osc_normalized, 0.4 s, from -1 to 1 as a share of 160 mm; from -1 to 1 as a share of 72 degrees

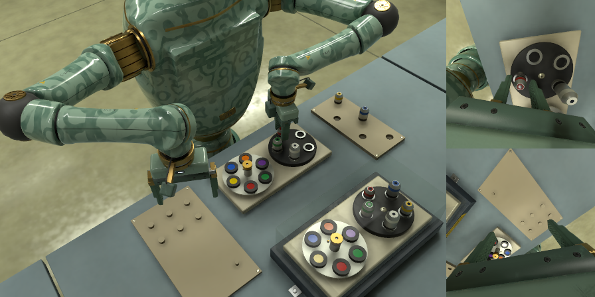R 431 -299 1042, 0 0 -100, -49 -87 0, 108. L 322 69 908, 0 0 -100, 94 -35 0, 37. Camera 936 -494 1764, -58 34 -74, 58 81 -8

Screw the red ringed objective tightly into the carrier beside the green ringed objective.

[0.000, 0.000, 0.000, 0.000, 0.000, 0.000, -0.96, -0.006, -0.001, -0.001, 0.000, 0.000, 0.307, 0.33]
